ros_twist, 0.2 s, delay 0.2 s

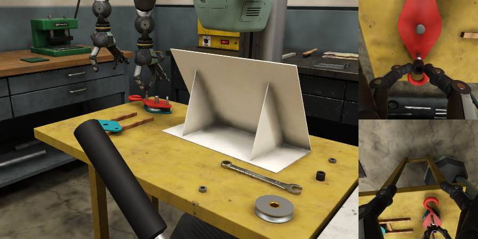R 461 -299 1002, 0 0 -100, -94 -33 0, 72, tips 0 -46 145, 23 103 129, 0 44 147, -23 102 129. L 354 -115 950, 0 0 -100, 95 33 0, 16, tips 0 18 145, 23 -96 135, 0 -15 146, -23 -96 135. Base. Camera 864 1139 1263, -44 -84 -32, -89 46 0

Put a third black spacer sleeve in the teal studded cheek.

right_twist: {linear: {x: 0.000, y: 0.000, z: 0.000}, angular: {x: 0.00, y: 0.00, z: 0.00}}
right_gripper: {position: 0.072}
right_thumb: {thumb_x: 0.000, thumb_y: 0.000, thumb_z: 0.000}
right_index: {index_x: 0.000, index_y: 0.000, index_z: 0.000}
right_middle: {middle_x: 0.000, middle_y: 0.000, middle_z: 0.000}
right_ring: {ring_x: 0.000, ring_y: 0.000, ring_z: 0.000}
left_twist: {linear: {x: 0.000, y: 0.000, z: 0.000}, angular: {x: 0.00, y: 0.00, z: 0.00}}
left_gripper: {position: 0.001}
left_thumb: {thumb_x: 0.000, thumb_y: 0.000, thumb_z: 0.000}
left_index: {index_x: 0.000, index_y: 0.000, index_z: 0.000}
left_middle: {middle_x: 0.000, middle_y: -0.003, middle_z: 0.006}
left_ring: {ring_x: 0.000, ring_y: 0.000, ring_z: 0.000}
cmd_vel: {linear: {x: 0.000, y: 0.000}, angular: {z: 0.00}}
